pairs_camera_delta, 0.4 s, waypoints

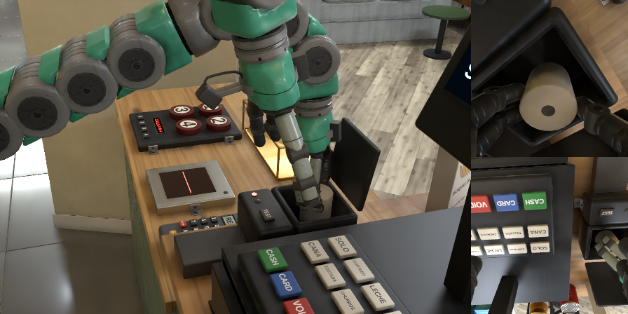R 62 5 695, 22 81 54, -28 -48 83, 126, tips 0 -75 145, 12 74 146, -12 74 147. L 137 60 937, 11 89 44, 41 -45 79, 44, tips 0 31 145, 12 -30 146, -12 -30 146. Camera 771, 2 -87 -50

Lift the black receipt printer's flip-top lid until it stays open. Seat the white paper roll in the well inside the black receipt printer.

R: position x=+0 y=+0 z=+0 grip=-1 thumb thumb_x=+0 thumb_y=+0 thumb_z=+0 index index_x=+0 index_y=+0 index_z=+0 middle middle_x=+0 middle_y=-1 middle_z=+0 | L: position x=-1 y=+21 z=+12 rotation rx=+0.0 ry=+1.2 rz=+0.6 grip=-15 thumb thumb_x=+0 thumb_y=-10 thumb_z=-2 index index_x=+0 index_y=+8 index_z=-1 middle middle_x=+0 middle_y=+7 middle_z=-1
